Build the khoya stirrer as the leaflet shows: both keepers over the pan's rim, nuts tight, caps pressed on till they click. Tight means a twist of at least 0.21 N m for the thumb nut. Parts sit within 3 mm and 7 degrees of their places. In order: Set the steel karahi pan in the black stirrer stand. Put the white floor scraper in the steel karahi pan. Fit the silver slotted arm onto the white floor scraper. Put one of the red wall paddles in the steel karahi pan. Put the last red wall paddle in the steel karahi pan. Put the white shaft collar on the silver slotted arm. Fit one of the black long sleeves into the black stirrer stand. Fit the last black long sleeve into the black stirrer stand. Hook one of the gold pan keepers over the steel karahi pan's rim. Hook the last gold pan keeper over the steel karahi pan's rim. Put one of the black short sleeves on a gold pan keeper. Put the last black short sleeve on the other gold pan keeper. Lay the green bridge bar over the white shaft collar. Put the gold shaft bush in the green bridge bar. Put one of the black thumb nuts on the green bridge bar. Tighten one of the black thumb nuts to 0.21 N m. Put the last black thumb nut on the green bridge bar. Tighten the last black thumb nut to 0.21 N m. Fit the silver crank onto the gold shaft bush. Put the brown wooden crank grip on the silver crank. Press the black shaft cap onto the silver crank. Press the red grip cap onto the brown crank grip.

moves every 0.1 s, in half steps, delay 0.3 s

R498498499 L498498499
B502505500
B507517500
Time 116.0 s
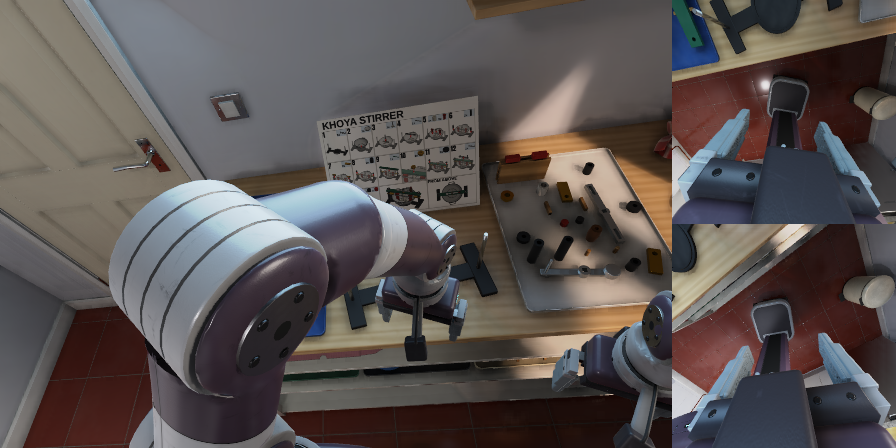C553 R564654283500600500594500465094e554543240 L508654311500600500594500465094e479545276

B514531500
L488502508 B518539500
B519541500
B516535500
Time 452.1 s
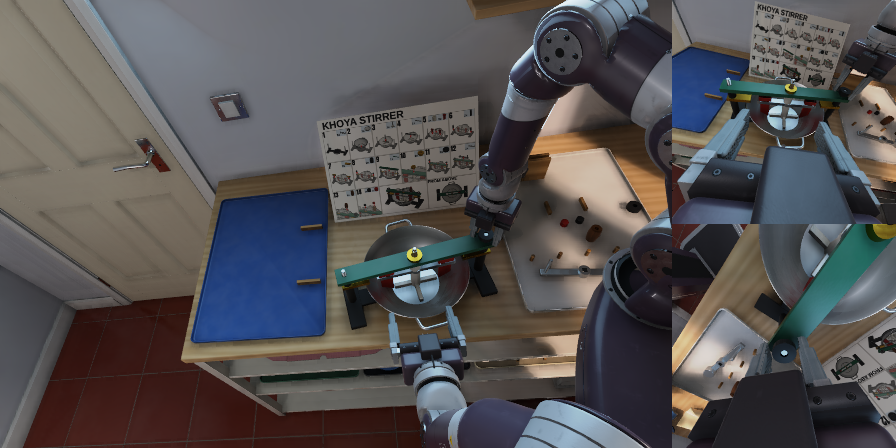C553 R552697375500600500412500548040e562572360 L510680325494540592600500506094e531592255

R502498497502442501500
R502498497500470500500
R501498498500490500500
hold
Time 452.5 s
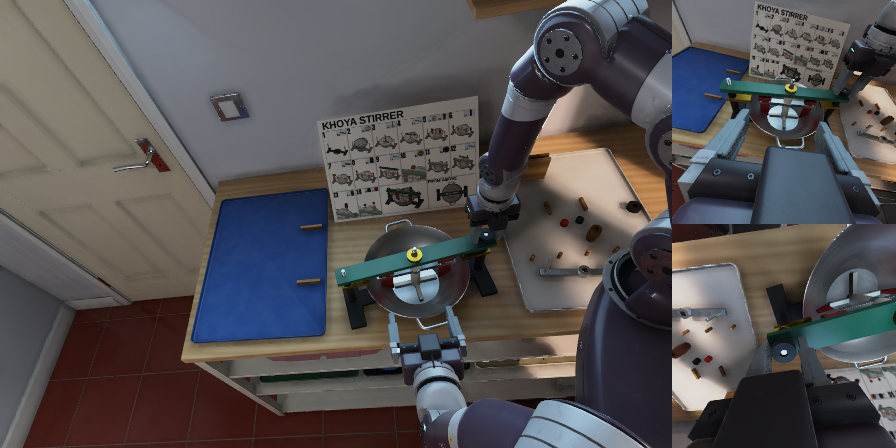C553 R552697375500600500401500486040e562572360 L510680325494540592600500506094e531592255

hold
R501496496500500500493
hold
R502498497500500500493
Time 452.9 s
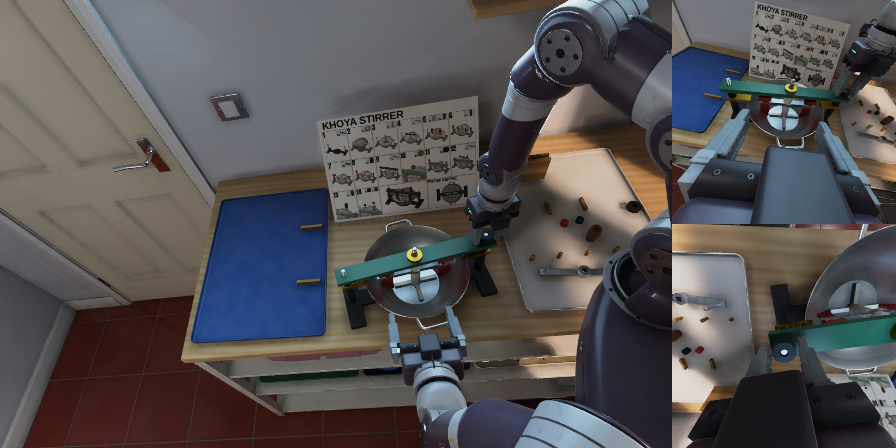C553 R552697375500600500403500477040e562572360 L510680325494540592600500506094e531592255

hold
hold
hold
R501500498500520500493
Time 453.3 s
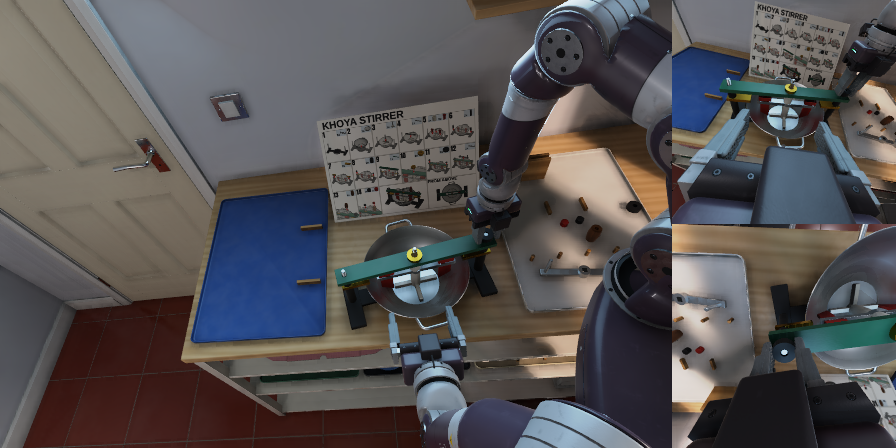C553 R552696375500600500403500477031e562572360 L510680325494540592600500506094e531592255

R501500498500540500504
R501500498500562500500
R502500497500580500500
R501500496500588500500
R501500496500588500500
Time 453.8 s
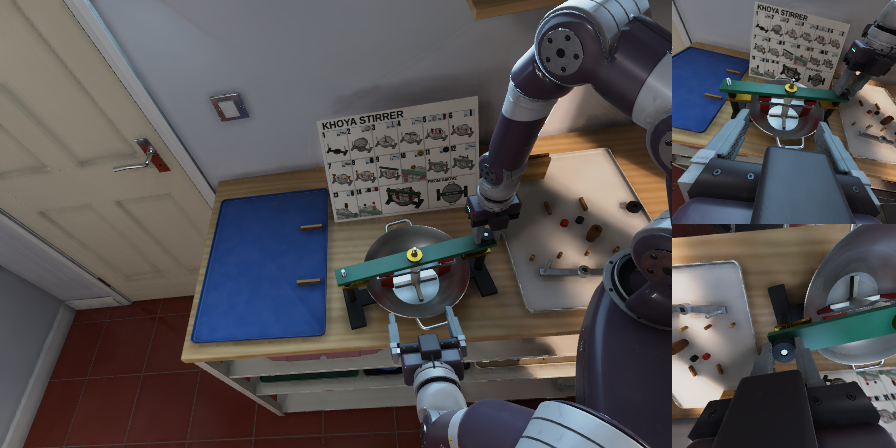C553 R552696375500600500400500491031e562572360 L510680325494540592600500506094e531592255

R501500496500590500500
R501500498500590500500
R501500498500588500500
R501500498500590500500
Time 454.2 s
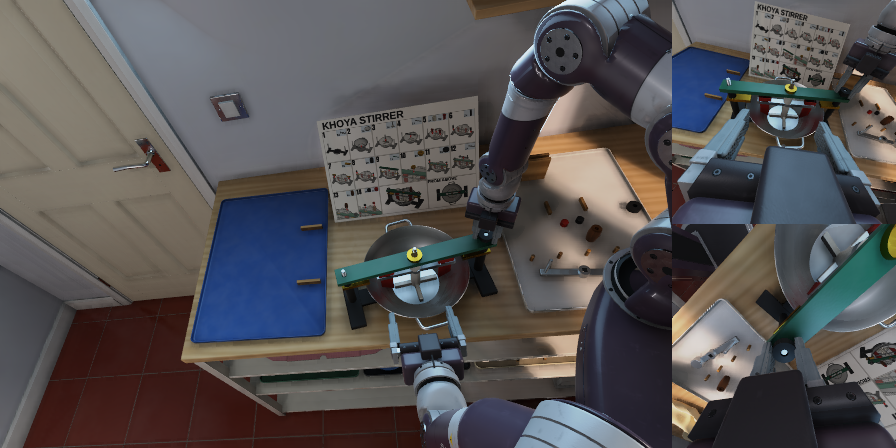C553 R552697375500600500414500550031e562572360 L510680325494540592600500506094e531592255

R501500498500590500500
R500500497500590500500
R500500497500588500500
R500500497500588500500
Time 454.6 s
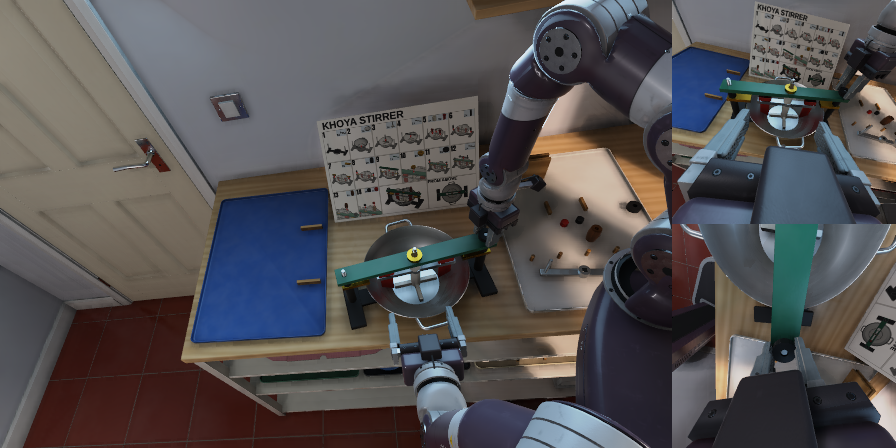C553 R552697375500600500463500593031e561572361 L510680325494540592600500506094e531592255

R500500497500588500500
R500498497500590500500
R500500497500590500500
R501500498500590500500
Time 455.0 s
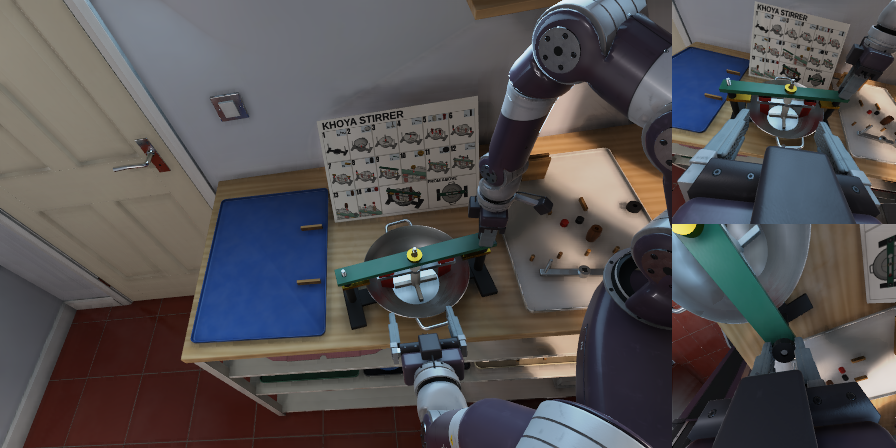C553 R552697375500600500527500596031e561571361 L510680325494540592600500506094e531592255

R501500498500588500500
R501500498500588500500
R501500498500588500500
R500500497500588500500
